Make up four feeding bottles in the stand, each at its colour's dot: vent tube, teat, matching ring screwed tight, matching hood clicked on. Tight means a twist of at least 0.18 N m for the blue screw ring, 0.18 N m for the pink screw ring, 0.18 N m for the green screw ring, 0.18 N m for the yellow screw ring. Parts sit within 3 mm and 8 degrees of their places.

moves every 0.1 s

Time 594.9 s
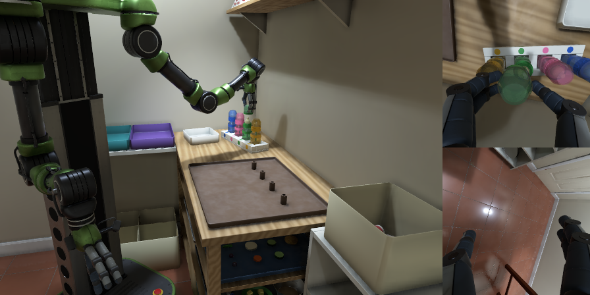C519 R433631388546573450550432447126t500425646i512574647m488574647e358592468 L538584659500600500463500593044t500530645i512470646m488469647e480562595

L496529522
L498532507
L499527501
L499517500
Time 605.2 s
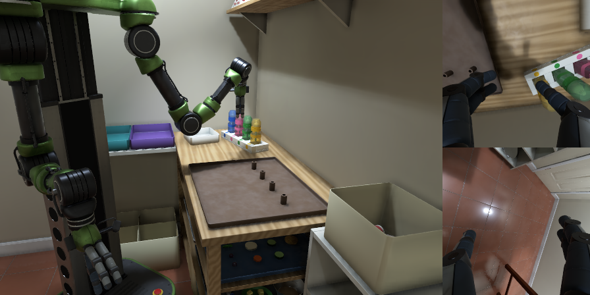C519 R433631388546573450550432446126t500425646i512574647m488574647e358592468 L524581616501600501506499600062t500540645i512461646m488461646e463582572

L494498485
L497498493
hold
hold
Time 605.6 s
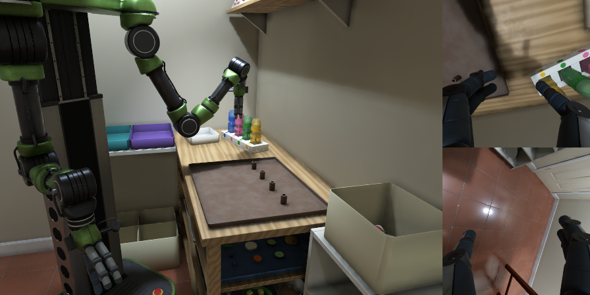C519 R433631388546573450550432447126t500425646i512574647m488574647e358592468 L522580612500600500510500599062t500540645i512461646m488461646e462583570

hold
hold
hold
hold
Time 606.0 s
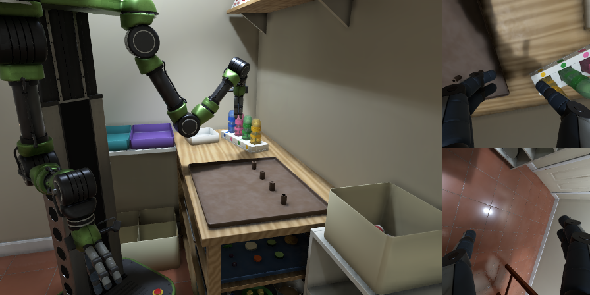C519 R433631388546573450550432447126t500425646i512574647m488574647e358592468 L522580612500600500510500599062t500540645i512461646m488461646e462583570

hold
hold
hold
hold
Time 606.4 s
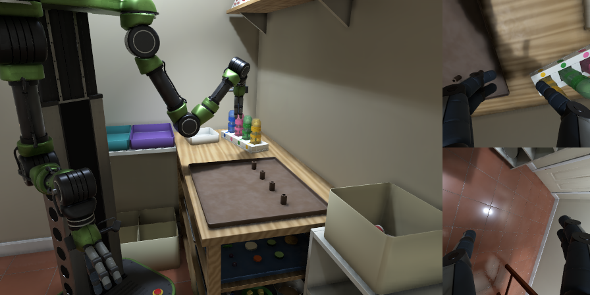C519 R433631388546573450550432447126t500425646i512574647m488574647e358592468 L522580612500600500510500599062t500540645i512461646m488461646e462583570

done
